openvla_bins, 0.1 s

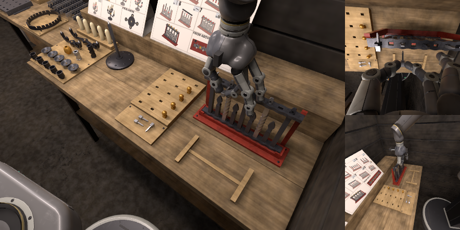R 145 -73 598, 8 63 77, 77 45 -45, 7, tips 0 -16 175, 30 94 176, 0 15 177, -30 94 176. Base. Camera 668, -6 -61 -79

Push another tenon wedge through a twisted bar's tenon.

128 128 129 128 128 128 0 128 128 128 128 128 128 128 128 128 128 128 128 128 128 128
